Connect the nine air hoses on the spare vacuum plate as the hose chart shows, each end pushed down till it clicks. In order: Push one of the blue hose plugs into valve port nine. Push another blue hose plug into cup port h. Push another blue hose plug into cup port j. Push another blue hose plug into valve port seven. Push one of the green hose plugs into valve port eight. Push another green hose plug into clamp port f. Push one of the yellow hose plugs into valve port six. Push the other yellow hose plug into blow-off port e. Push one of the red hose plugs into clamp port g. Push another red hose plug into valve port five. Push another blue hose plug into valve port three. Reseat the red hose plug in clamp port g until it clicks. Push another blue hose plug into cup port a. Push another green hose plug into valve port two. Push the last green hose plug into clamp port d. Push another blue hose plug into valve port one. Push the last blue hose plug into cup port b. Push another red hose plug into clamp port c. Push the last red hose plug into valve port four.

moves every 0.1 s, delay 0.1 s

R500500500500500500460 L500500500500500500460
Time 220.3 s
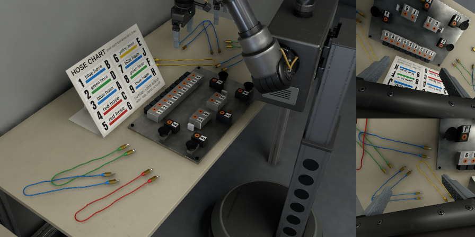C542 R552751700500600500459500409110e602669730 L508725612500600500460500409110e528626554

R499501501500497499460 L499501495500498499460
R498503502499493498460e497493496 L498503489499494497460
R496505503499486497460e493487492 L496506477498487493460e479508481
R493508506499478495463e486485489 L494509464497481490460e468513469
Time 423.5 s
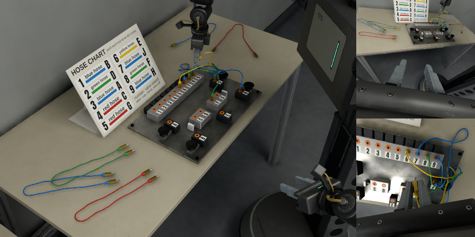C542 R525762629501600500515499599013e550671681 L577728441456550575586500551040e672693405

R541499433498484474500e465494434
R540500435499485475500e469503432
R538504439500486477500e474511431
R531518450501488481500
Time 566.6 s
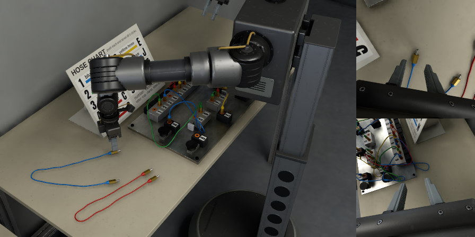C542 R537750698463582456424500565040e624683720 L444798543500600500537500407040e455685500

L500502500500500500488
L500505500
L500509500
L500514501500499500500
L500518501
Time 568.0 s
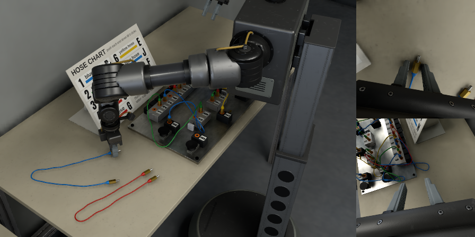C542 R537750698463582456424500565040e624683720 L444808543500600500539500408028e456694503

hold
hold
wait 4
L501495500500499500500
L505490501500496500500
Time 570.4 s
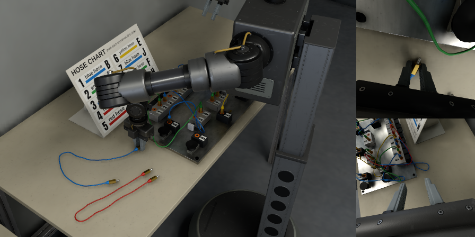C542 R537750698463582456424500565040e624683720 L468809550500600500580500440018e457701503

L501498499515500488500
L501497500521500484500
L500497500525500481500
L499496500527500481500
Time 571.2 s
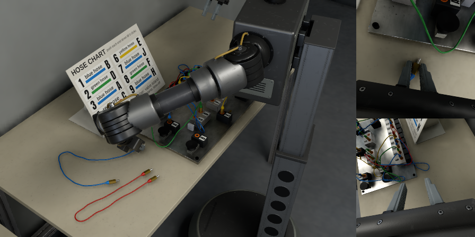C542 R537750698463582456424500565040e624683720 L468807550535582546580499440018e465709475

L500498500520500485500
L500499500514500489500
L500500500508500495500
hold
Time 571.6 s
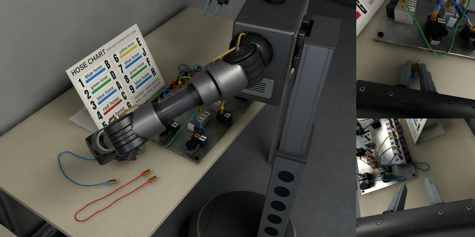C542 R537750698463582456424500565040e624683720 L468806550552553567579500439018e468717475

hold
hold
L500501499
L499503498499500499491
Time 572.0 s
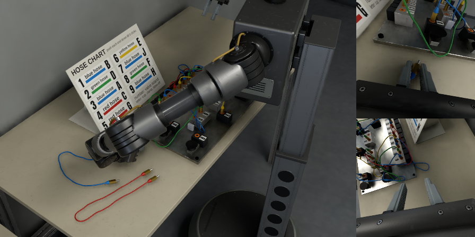C542 R537750698463582456424500565040e624683720 L468806551552550569579501439018e468719475

L499503498499500499491
L500502499500500500491
L500501500500500500493
L501501500500500500493
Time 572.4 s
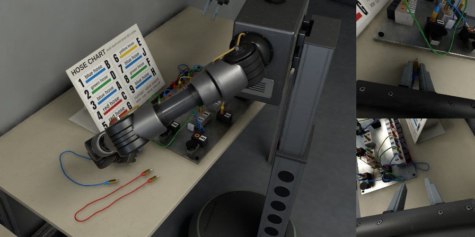C542 R537750698463582456424500565040e624683720 L468807550552550569579500439014e468719476

L501501500500500500493
L500501500500500500493
hold
hold
L500492500
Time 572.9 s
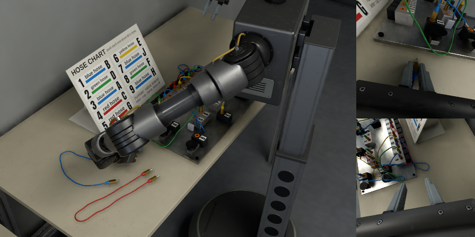C542 R537750698463582456424500565040e624683720 L468807550553550569579500439013e468719476

L500480500
L500462500
L501447500
L500435500500500500500
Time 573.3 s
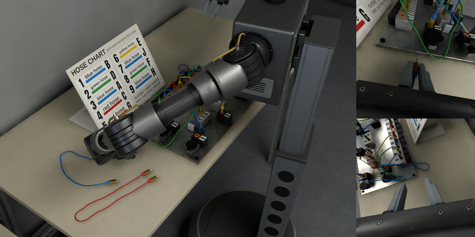C542 R537750698463582456424500565040e624683720 L468800550552550569580500439013e468714472

L501431500
L502437502497503501500
L504448506494507504500
L507465513490512509500
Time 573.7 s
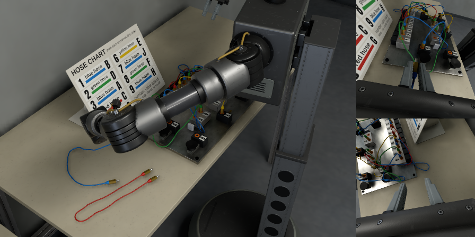C542 R537750698463582456424500565040e624683720 L468777550552551569580500440013e469699462

L509480518486516513500
L510491521484519517500
L510496522483521520500e477463558
L509498522484522522500
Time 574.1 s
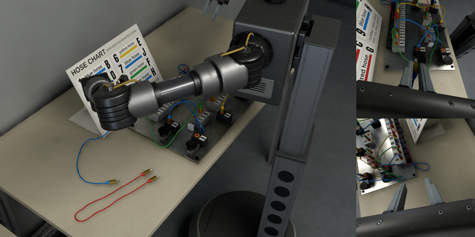C542 R537750698463582456424500565040e624683720 L471765556554570547566501425013e462687472

L508497522485521523500
L508497522488521524500
L508497523490521525500
L507497524491522526500
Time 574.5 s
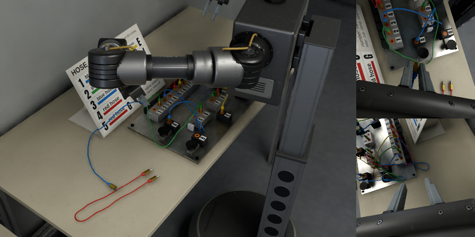C542 R537750698463582456424500565040e624683720 L475764565538591517541500409013e456673497

L506496526493522526500
L505496527495521526500
L505497527497521527500
L506498528499521527500
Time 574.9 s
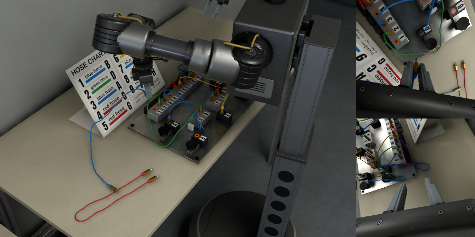C542 R537750698463582456424500565040e624683720 L477762575506600501513500401013e458663523

L506499528501521526500
L506501529503520525500
L505505528505520524500
L505517524505516520500
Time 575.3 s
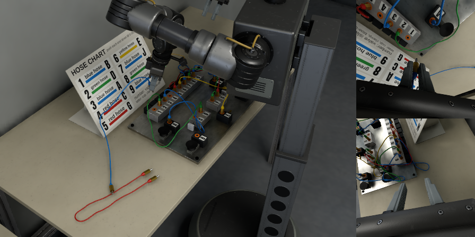C542 R537750698463582456424500565040e624683720 L479762585475597503487500401013e466660548

L504532517504512514500
L502547509503506508500e512544529
L500553503e504549515
L500546499501500501500
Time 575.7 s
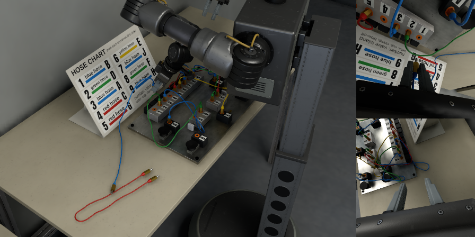C542 R537750698463582456424500565040e624683720 L481773594453587516467500406013e474671564

L500532498500500500500
L500516498
hold
L500501499
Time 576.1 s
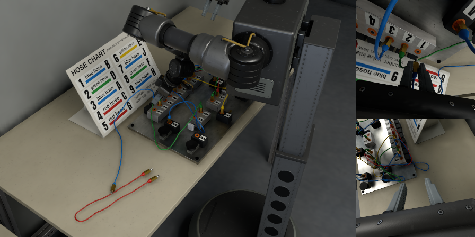C542 R537750698463582456424500565040e624683720 L481787594453586517466500406013e474683566

L500501499
hold
hold
hold
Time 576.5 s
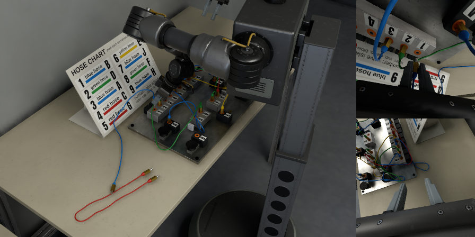C542 R537750698463582456424500565040e624683720 L481787594453587517466500406013e474684565

L500502500
L500504500e497510495
L500506499e494513493
L500507499e497514494
L500507500e498512496
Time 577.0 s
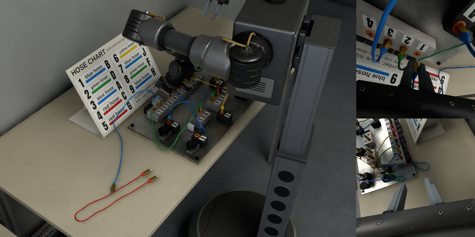C542 R537750698463582456424500565040e624683720 L481788594453587517466500406013e473686564

L500506500e499508498
L500506500
L500506500
L500506500
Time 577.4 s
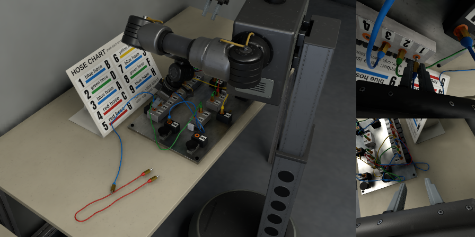C542 R537750698463582456424500565040e624683720 L481791594453587517466500406013e472690563

L500505499
L500506499
L500507499
L500508499
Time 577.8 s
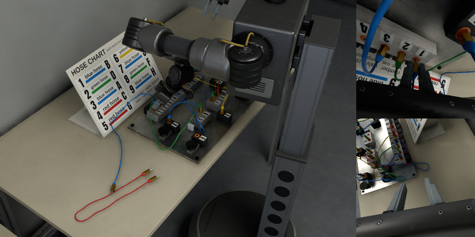C542 R537750698463582456424500565040e624683720 L481793594452586517466500406013e473692563

L500508499
L500509499
L500510499
L500512499
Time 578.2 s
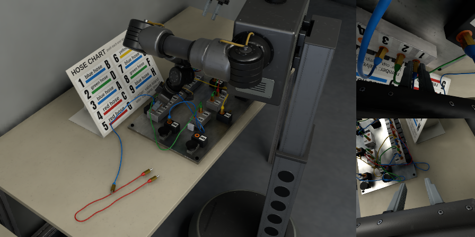C542 R537750698463582456424500565040e624683720 L481794594452586517466500406013e473693563

L500511499
hold
hold
hold
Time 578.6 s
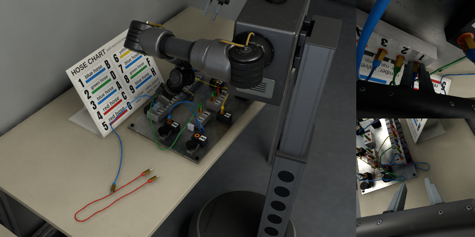C542 R537750698462582456424500565040e624683720 L481796594451585518466500406013e473694563

L500507499
L500504499
L500501499
L500499499
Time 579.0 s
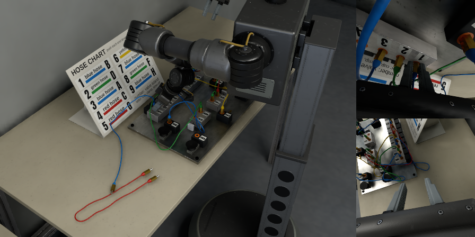C542 R537750698463582456424500565040e624683720 L481796594452586518466500406013e473694563

hold
hold
L500498499500500500510
L500498499500500500509
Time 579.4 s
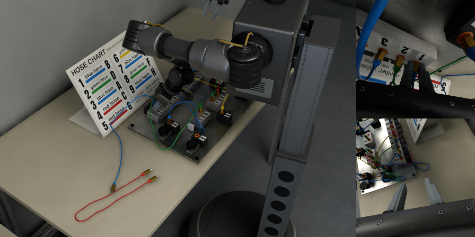C542 R537750698463582456424500565040e624683720 L481796594453587517466500406013e473694562

hold
L501499500
L501500500
L503495499
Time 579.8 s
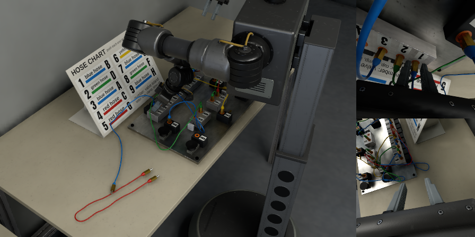C542 R537750698463582456424500565040e624683720 L481795594453587517466500406022e472693562

L506489498
L510478497
L512469495
L511459496e509459515
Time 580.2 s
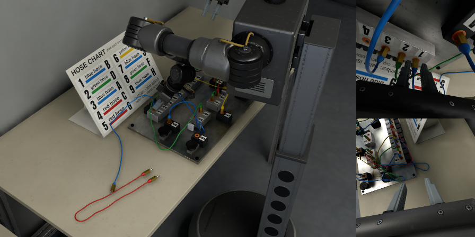C542 R537750698463582456424500565040e624683720 L483791593453587517466501406022e473690564

L509454497e512446514
L505454498e510447508
L502459499e506457500
L500469500e505466498
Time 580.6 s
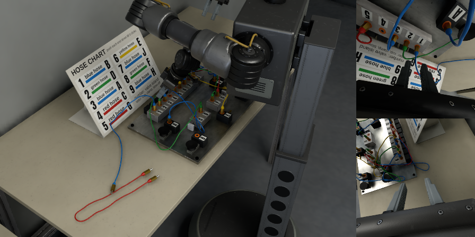C542 R537750698463582456424500565040e624683720 L486774592453586517466501406022e477672568

L499480499e505474499
L499490499
L500496500
hold
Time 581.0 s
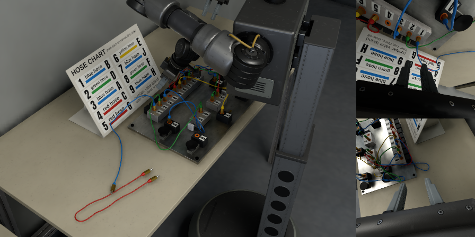C542 R537750698463582456424500565040e624683720 L486764592453586517466500406022e479661568

hold
hold
L498500496500496499518
L497500492499490498500
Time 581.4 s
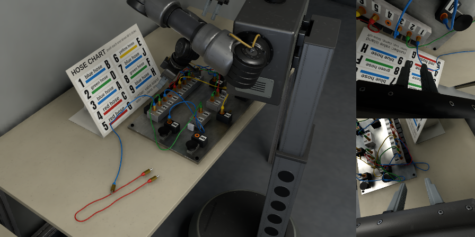C542 R537750698463582456424500565040e624683720 L486764592453587517467500406022e479661568

L495500487499482497500
L493501482499476496500
L492501478500471495500
L492501476500467494500e494491489
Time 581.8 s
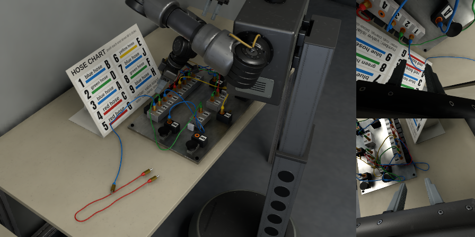C542 R537750698463582456424500565040e624683720 L484764586454589504492500400040e478661566

L492501476500466494500e496486489
L492500476501466494500e492489484
L493500477502467494500
L493500477503466495500
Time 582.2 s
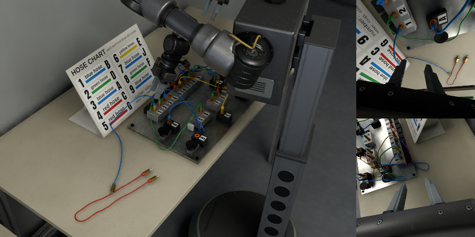C542 R537750698463582456424500565040e624683720 L481765577464592486537500407040e475657561

L493501477503466495500
L493501477504466495500
L493501478504466496500
L493500479505466496500
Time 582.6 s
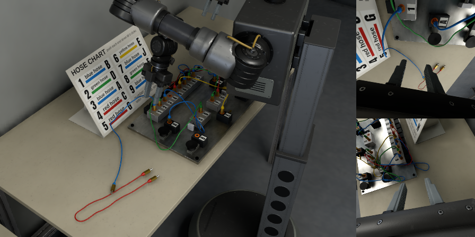C542 R537750698463582456424500565040e624683720 L478765568480595477575500434040e468658550

L493500480505467497500
L493500480505467498500
L493501480505467498500
L492501481506466499500
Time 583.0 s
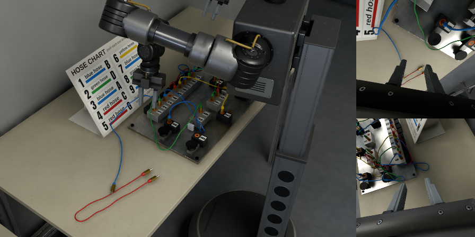C542 R537750698463582456424500565040e624683720 L476765560494597477597500474040e461660534

L492500481506466500500
L492500481506466500500
L492500480506467501500
L491501480506467502500
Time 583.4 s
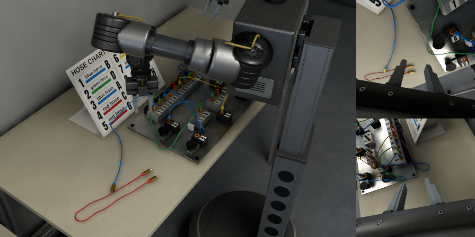C542 R537750698463582456424500565040e624683720 L472765553503599485598500521040e457662517

L491504481506466503500
L490507482505466503500
L490510481505466503500
L489512481504467504500
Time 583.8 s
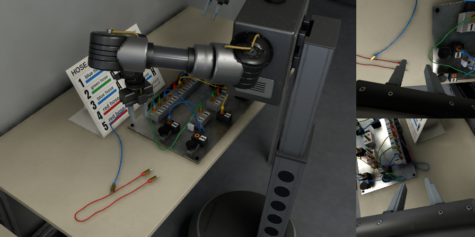C542 R537750698463582456424500565040e624683720 L469767546504600494578500562040e456666500

L490514481504467505500e503512469
L489515481503467505500e504512474
L489515480503466506500e504511476
L489515480502466506500
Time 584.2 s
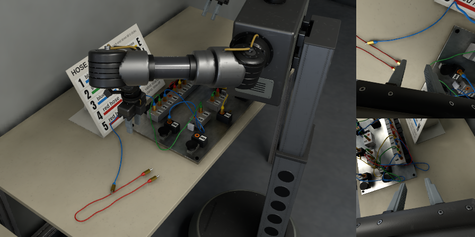C542 R537750698463582456424500565040e624683720 L464773538499600500542500591040e458671488

L489515480501466506500
L489516478501467506500
L489515478500467506500
L489514478499466506500
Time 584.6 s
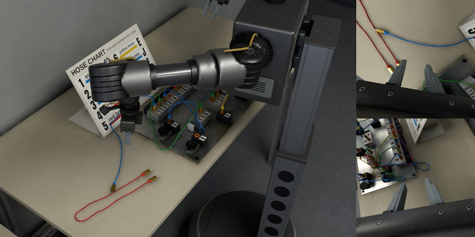C542 R537750698463582456424500565040e624683720 L461778531492600500503500600040e459676480

L489514479498467506500
L489515478498467506500
L489515478497467506500
L490515477497466505500
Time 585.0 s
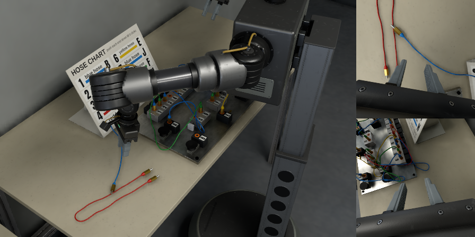C542 R537750698463582456424500565040e624683720 L456785521485599492453500588040e460681478

L490515477496466505500
L491515477495466504500
L492514478495466504500
L492514478495466503500
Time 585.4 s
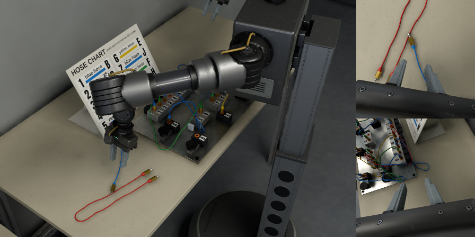C542 R537750698463582456424500565040e624683720 L452791512486597479418500558040e459686479

L492513479495468503500
L494512480495472502500
L495509485496478501500e498505508
L497507490497485500500e499504505
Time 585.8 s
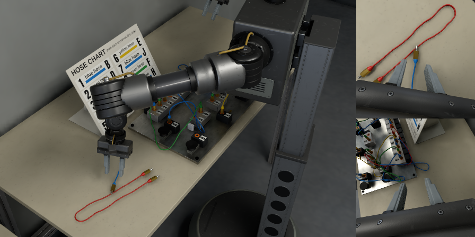C542 R537750698463582456424500565040e624683720 L449796504494595468402500519040e459690480

L498503495498492500500e499502504
hold
hold
hold
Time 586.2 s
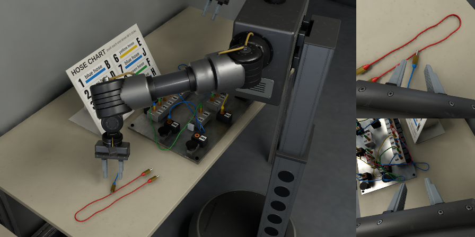C542 R537750698463582456424500565040e624683720 L448797502497594466400500509040e459692482

hold
L500503499500500500482
L500507497
L499513494
L499516493
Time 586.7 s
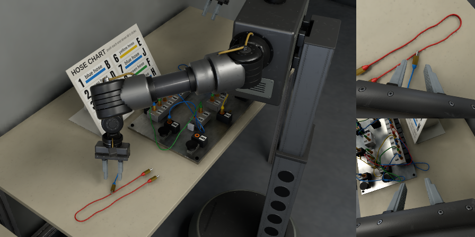C542 R537750698463582456424500565040e624683720 L448798502497594466400500509031e459692482

L500514493
L500510494
hold
hold
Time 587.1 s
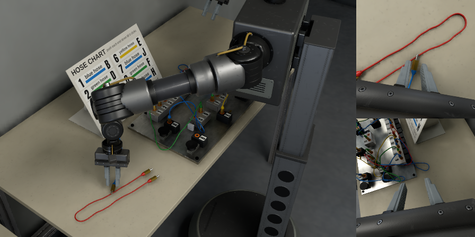C542 R537750698463582456424500565040e624683720 L448803499497594466400500509022e459696481

hold
L500500500
L500503500
L500505500
L500506500
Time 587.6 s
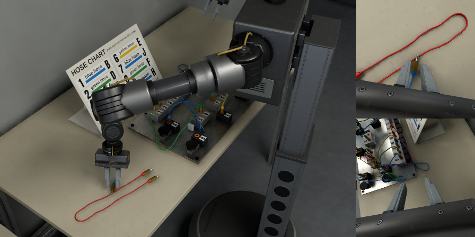C542 R537750698463582456424500565040e624683720 L448804499497594466400500509022e460696481

L500505500500501501500
L500506500
L500506500
L500506500
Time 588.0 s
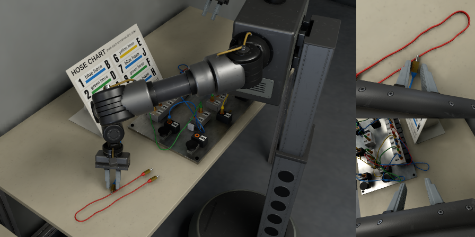C542 R537750698463582456424500565040e624683720 L448806499496594466400500510022e460698482

L500505500
L500500500
hold
hold
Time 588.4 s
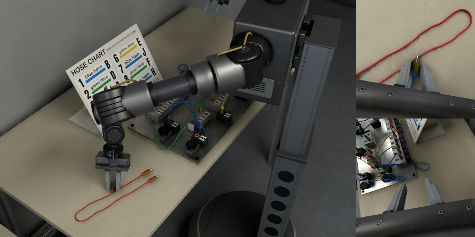C542 R537750698463582456424500565040e624683720 L448807499496594465400500510022e460699482

hold
hold
hold
L500500500500500500478
hold
